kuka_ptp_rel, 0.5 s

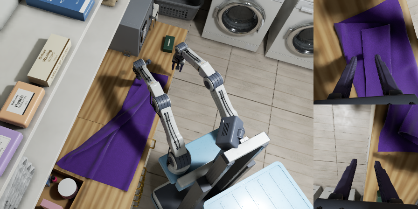R joints -7 46 56 -3 76 52, 841 -131 957, 5 -5 -100, 70 71 0, 40. L joints -3 52 51 12 70 120, 880 101 926, 12 -21 -97, -87 -50 0, 40. Torso joints 619. Camera -146 737 2822, 38 -29 -88, -48 -87 8

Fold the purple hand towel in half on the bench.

L: PTP_REL {A1 -0.14, A2 2.67, A3 6.27, A4 0.88, A5 -8.71, A6 -2.01}
L: GRIP(42.7)
